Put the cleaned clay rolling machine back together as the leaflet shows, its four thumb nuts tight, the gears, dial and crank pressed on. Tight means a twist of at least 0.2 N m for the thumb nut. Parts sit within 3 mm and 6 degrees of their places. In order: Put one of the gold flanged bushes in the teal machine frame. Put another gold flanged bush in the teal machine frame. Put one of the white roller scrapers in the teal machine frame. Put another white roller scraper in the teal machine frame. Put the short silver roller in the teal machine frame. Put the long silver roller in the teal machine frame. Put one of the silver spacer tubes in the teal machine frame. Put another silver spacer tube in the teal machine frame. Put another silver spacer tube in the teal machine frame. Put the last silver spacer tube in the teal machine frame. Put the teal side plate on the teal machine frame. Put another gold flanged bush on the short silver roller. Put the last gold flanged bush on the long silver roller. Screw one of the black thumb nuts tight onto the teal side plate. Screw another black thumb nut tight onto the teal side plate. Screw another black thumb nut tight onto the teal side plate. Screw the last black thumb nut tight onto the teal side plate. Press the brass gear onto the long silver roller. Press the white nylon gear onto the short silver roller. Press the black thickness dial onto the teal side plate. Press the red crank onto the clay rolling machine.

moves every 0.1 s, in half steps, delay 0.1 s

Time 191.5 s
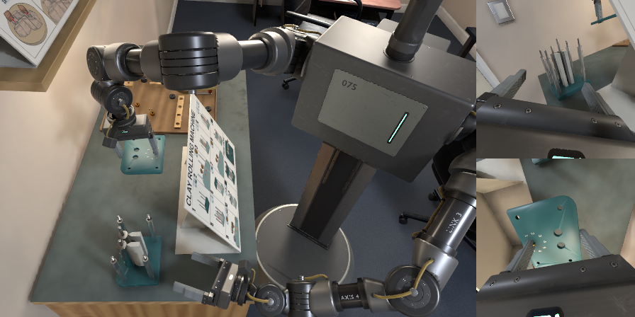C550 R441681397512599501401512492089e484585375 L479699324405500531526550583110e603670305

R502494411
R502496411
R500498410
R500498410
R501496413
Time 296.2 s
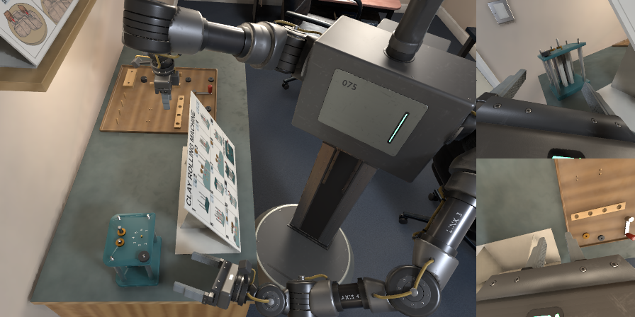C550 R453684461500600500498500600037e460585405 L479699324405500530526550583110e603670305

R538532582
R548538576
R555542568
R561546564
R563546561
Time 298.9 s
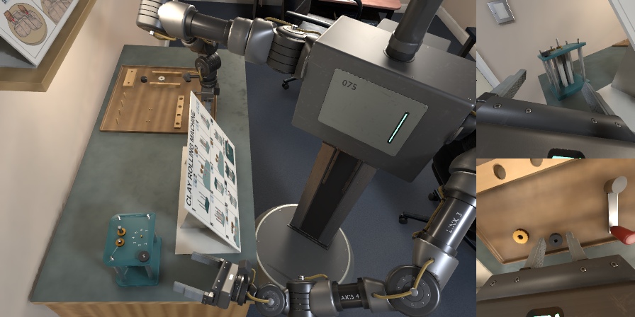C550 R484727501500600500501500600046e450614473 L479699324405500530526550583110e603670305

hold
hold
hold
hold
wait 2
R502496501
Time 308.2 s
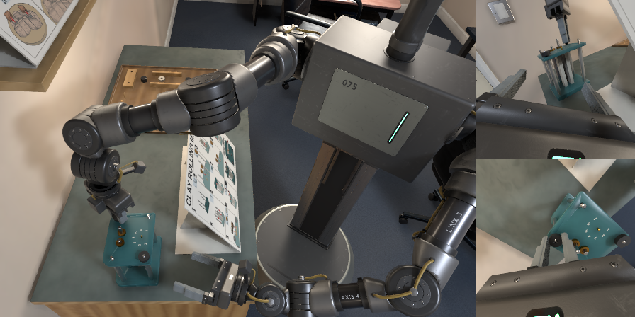C550 R435689353500600499578500438024e493599364 L479699324405500530526550583110e603670305

R500502500500592500500
R500502500500606500500
R500502500500610500500e493474512
R500502500500610500500e493480510
R500502500498610499500
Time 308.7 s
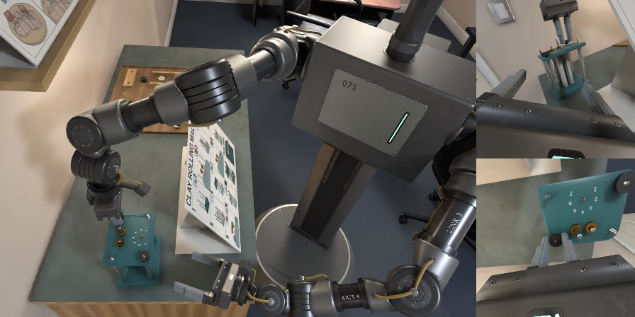C550 R435689353499600500505500400024e492594366 L479699324405500530526550583110e603670305

R500502500498608499500e497498501
R502502501500610500500e502506496
R501502503500610500500
R501502503498612499500e500502500
R501502503498610499500e499506497
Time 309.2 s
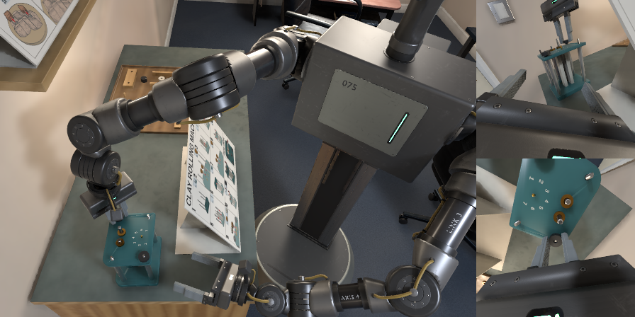C550 R435689353499600500420499440024e491592367 L479699324405500530526550583110e603670305

R501502503500610500500
R501502503500610500500e500502500
R501502503500610500500e502508496
R502502501501610498500
R502502501501610498500e500502500
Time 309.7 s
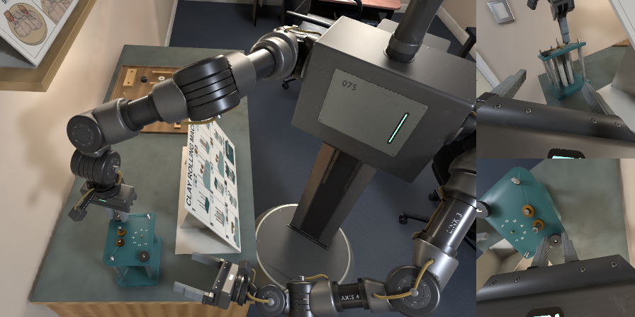C550 R435689353499600500406499533024e491592367 L479699324405500530526550583110e603670305

R502502501500610500500
R502502501500610500500e501502498
R502500501498610499500e501504498
R502500501498610499500e501504498
R502500501500610500500e500502500
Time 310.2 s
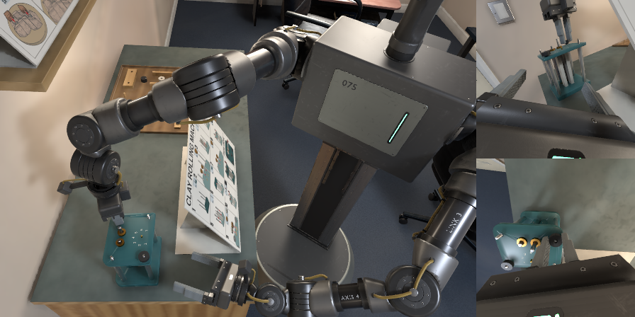C550 R435689353499600500475500597024e491592367 L479699324405500531526550583110e603670305

R502500501500612500500e498502499
R502500501498610499500e498500499
R502500501498610499500e497500501
R502500501498610499500e498504499
R502500501500610500500
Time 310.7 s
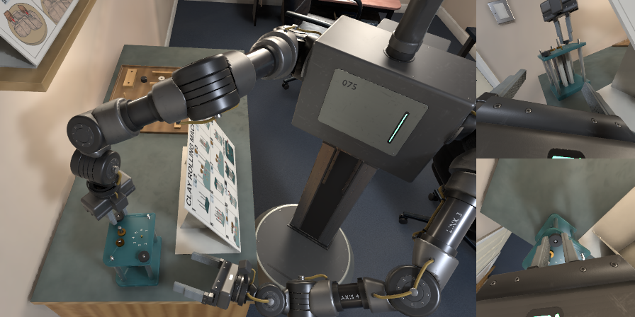C550 R435689353500600500567500574024e491592367 L479699324405500531526550583110e603670305

R502500501500610500500
R502500501498606499500
R502500501498582499500
R502500501500552500500
R500500500500524500500
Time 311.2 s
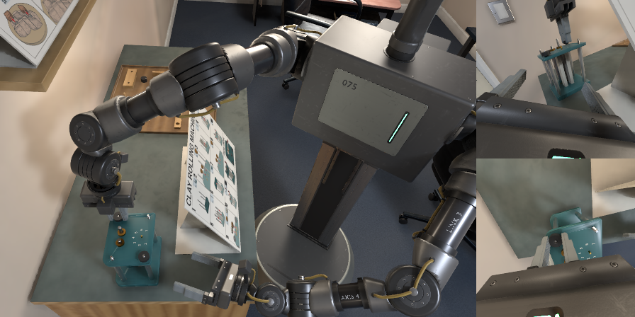C550 R435689353500600500600500499024e490589369 L479699324405500530526550583110e603670305

hold
hold
R500500500500500500514
R500500500500500500508
hold
hold
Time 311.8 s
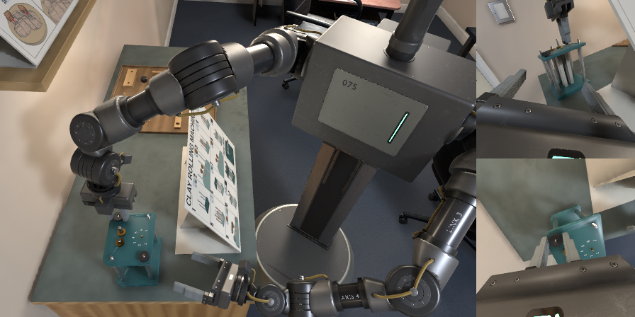C550 R435689353500600500600500492035e490588369 L479699324405500530526550583110e603670305

hold
hold
R502500501500498500500
R502500501500486500500
R500498500500468500500
R500498500500436500500
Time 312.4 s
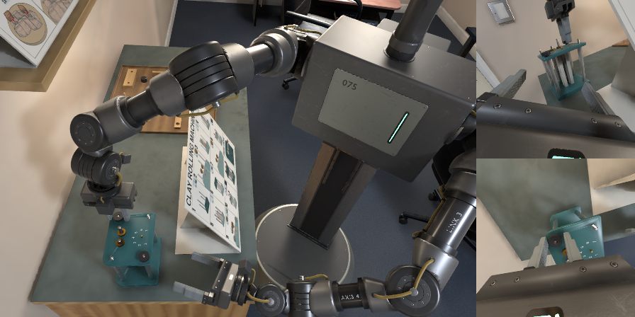C550 R435689353500600500600500499032e490588369 L479699324405500530526550583110e603670305

R500498500500408500500
R501500498500394500500
R500500500500390500500
R500500500500390500500
R502500501502390501500
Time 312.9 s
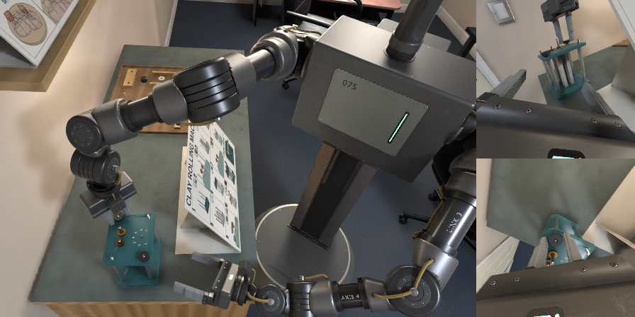C550 R435689353500600500567500574032e491593366 L479699324405500530526550583110e603670305

R500500500500390500500
R502500501500390500500
R499500502500390500500
R502500501500388500500e504512495
R500500500500390500500e500498500
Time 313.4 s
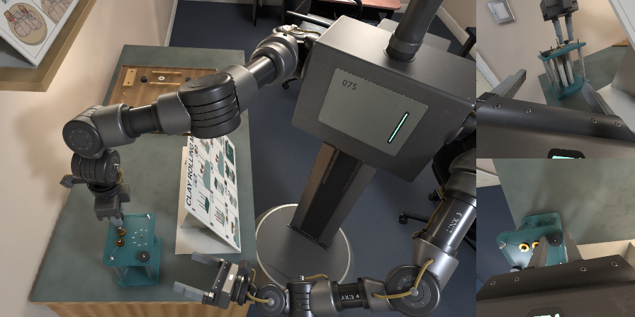C550 R435689353500600500476500597032e493600363 L479699324405500530526550583110e603670305

R500500500500392500500e500498500
R499500502500390500500e499498502
R500500500500390500500e500500500
R500498500500390500500e500498500
R501500498500388500500e500498500
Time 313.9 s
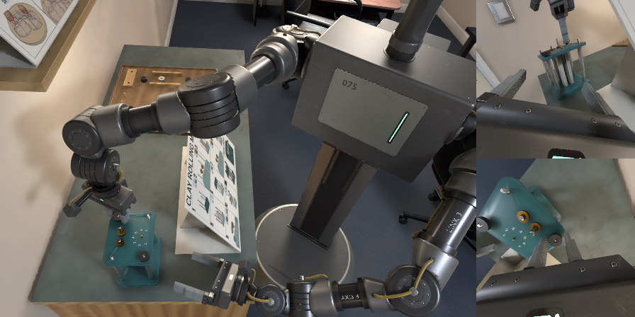C550 R435689353500600500406500534032e493600363 L479699324405500530526550583110e603670305

R502502501500390500500e500502500
R500498500500390500500e502498501
R500498500500390500500
R500500500500390500500e500500500
R500500500500390500500e500498500
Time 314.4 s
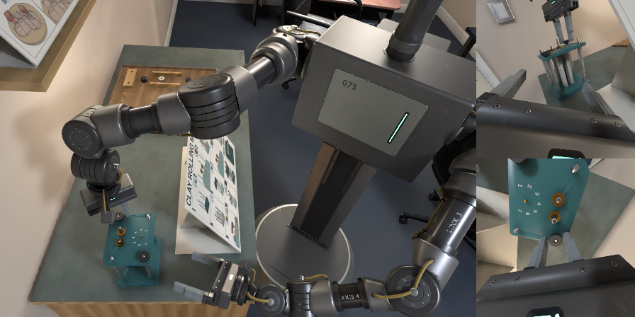C550 R435689353500600500420500440032e493600363 L479699324405500530526550583110e603670305

R500500500500390500500e499496502
R502500501500388500500e500498500
R500500500500390500500e502500501
R500498500500390500500e500498500
R502500501500390500500e500502500
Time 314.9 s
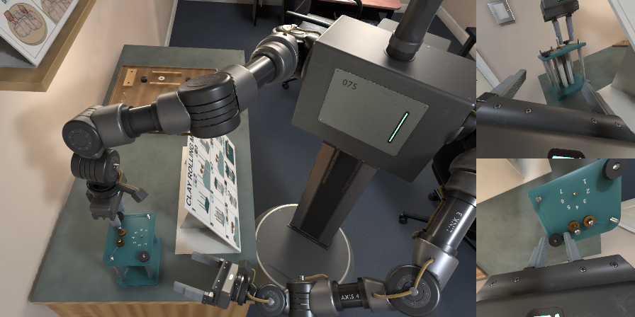C550 R435689353500600500505500400032e493600363 L479699324405500531526550583110e602670305

R500498500500390500500e500496500
R502502501502394501500
R498498499500418500500
R500502500500448500500
R499500502500476500500
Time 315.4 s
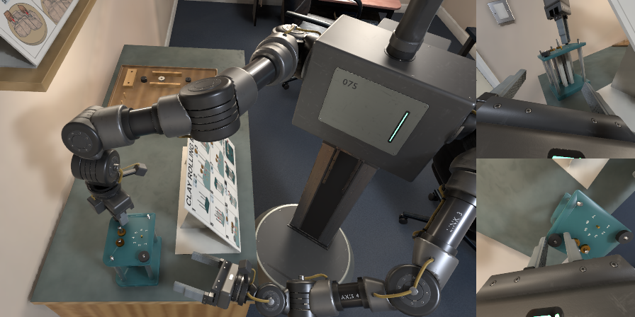C550 R435689353500600500578500438032e493602363 L479699324405500530526550583110e602670305

hold
hold
R500500500500500500468
hold
R500500500
hold
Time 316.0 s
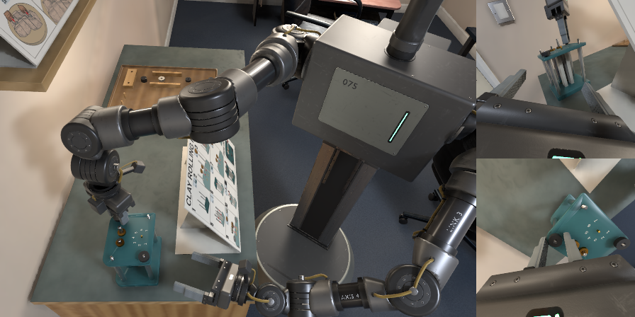C550 R435689353500600500583500444028e493602363 L479699324405500530526550583110e602670305

hold
hold
R500498500500504500500
R502500501500516500500
R502500501500532500500
R502500501500564500500e499480506
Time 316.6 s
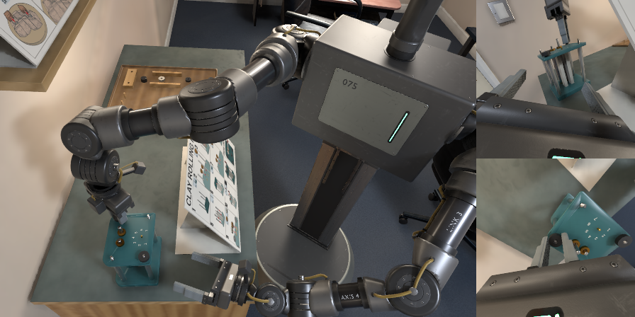C550 R435689353500600500578500437024e493602363 L479699324405500530526550583110e602670305

R500500500500592500500
R502500501500606500500
R502500501500610500500
R502500501500610500500e495472511
R502500501500610500500
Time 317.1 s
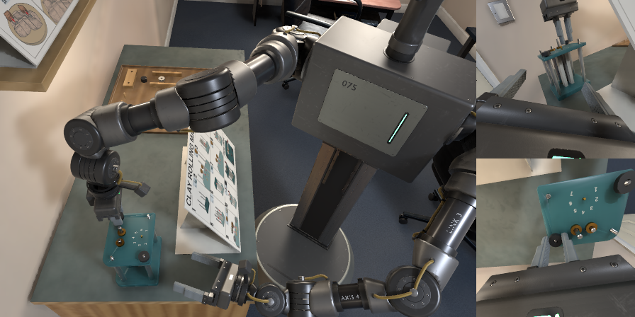C550 R435689353500600500505500400024e492597364 L479699324405500530526550583110e603670305

R500500500498610499500
R500500500498610499500e496488505
R500500500500610500500e501498498
R500500500500610500500
R502500501499610502500e502498501
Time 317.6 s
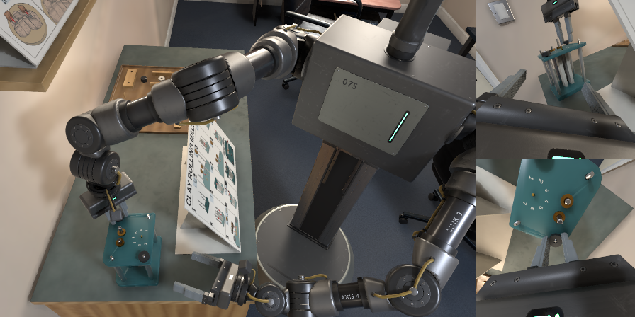C550 R435689353500600500420500440024e491593366 L479699324405500530526550583110e602670305

R502500501500610500500e504502500
R502498501500610500500e503502497
R502498501500610500500e501500498
R502498501500610500500e500500500
R502498501500610500500e500500500
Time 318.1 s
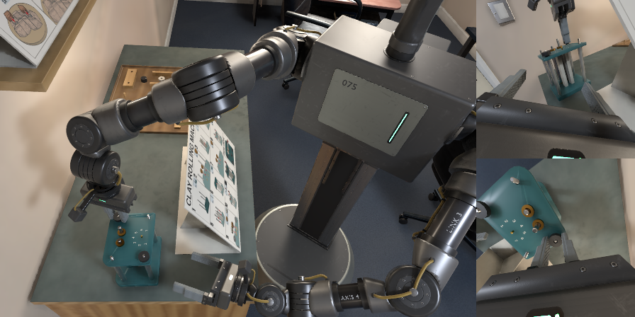C550 R435689353500600500406500533024e491592366 L479699324405500530526550583110e603670305

R502498501500610500500e500500500
R502498501500610500500e500500500
R502498501500608500500e500500500
R502498501500610500500e500500500
R502498501500610500500e500500500
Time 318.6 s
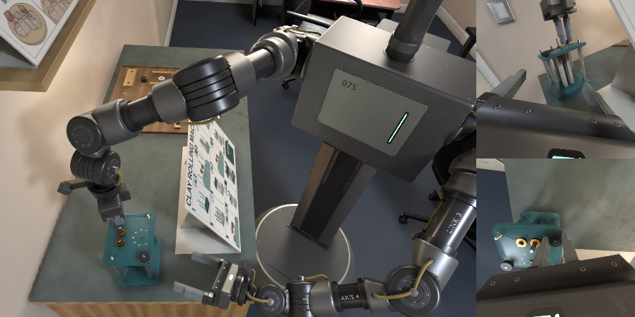C550 R435689353500600500475500597024e491593367 L479699324405500530526550583110e603670305

R502498501500610500500
R502498501498610499500e499498502
R502498501498610499500e502504496
R502498501500610500500
R502498501500610500500e500498500
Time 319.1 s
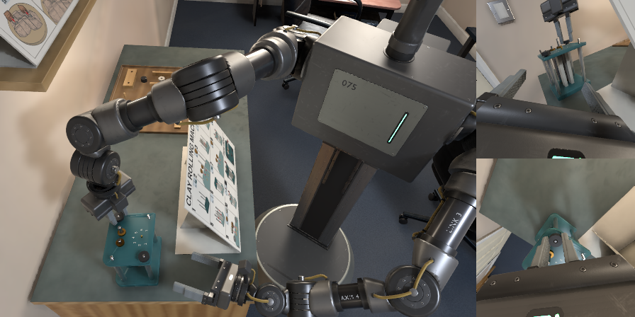C550 R435689353500600500567500574024e491593367 L479699324405500530526550583110e603670305

R502498501500610500500
R500498500500604500500
R500498500500580500500
R500498500500552500500
R500498500500526500500
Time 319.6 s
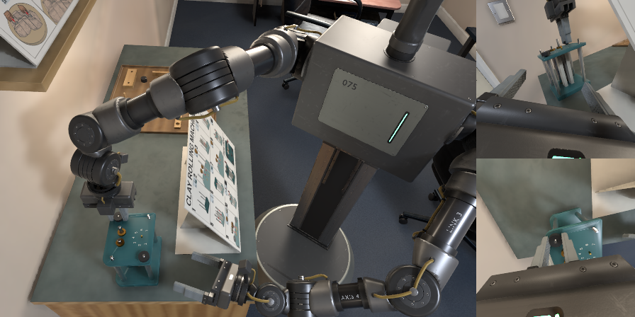C550 R435689353500600500600500499024e490590368 L479699324405500531526550583110e603670305

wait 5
R500496500
hold
hold
R500496500500500500515
R500496500500500500508
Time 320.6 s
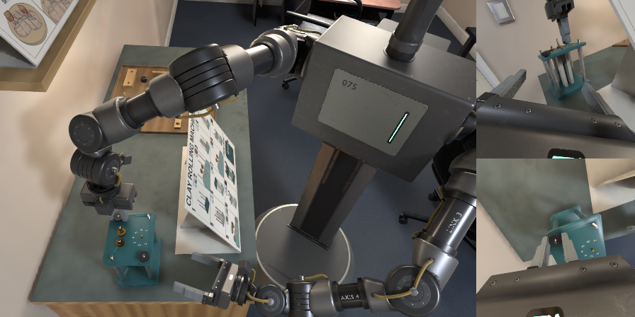C550 R435689353500600500600500492024e490589369 L479699324405500530526550583110e603670305

hold
R502500501
hold
hold
R500500500500492500500
R502500501500478500500
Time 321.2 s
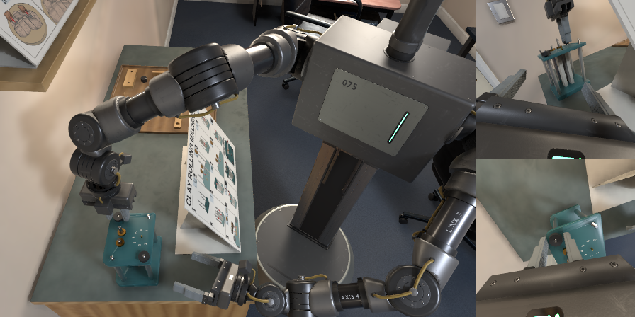C550 R435689353500600500600500492032e490589369 L479699324405500530526550583110e603670305

R502500501500452500500
R502500501500420500500
R500500500500398500500
R500500500500392500500
R500498500500390500500
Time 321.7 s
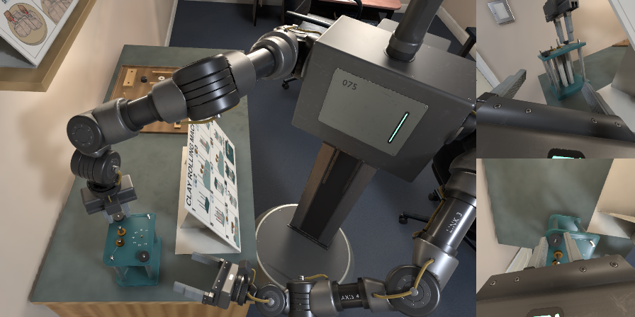C550 R435689353500600500586500551032e491592367 L479699324405500530526550583110e603670305

R500500500500390500500
R500500500500390500500
R500500500500390500500
R500500500500392500500e504514495
R500500500500390500500
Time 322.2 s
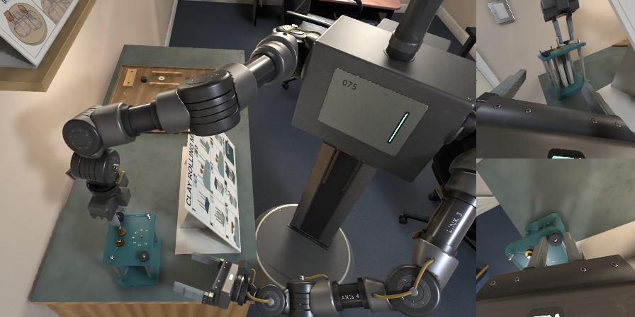C550 R435689353500600500505500600032e493599364 L479699324405500530526550583110e603670305

R502500501500390500500e501502498
R502500501500390500500
R499500502500390500500e500496500
R500500500500390500500e499496502
R500498500500390500500e499494502
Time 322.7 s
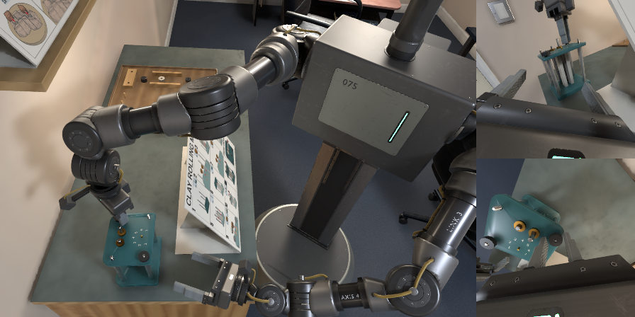C550 R435689353500600500420500559032e493601363 L479699324405500530526550583110e602670305

R502500501500390500500e500498500
R500500500500390500500e500500500
R500500500500390500500e499500502
R500500500500390500500e500500500
R500498500500390500500e500500500
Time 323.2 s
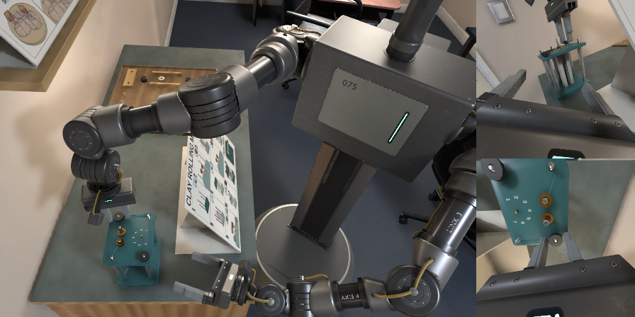C550 R435689353500600500406500467032e493600363 L479699324405500530526550583110e603670305

R500498500500388500500e500498500
R502502501500390500500e500504500
R500500500500390500500e500500500
R502500501500390500500e500504500
R500498500500388500500e500498500
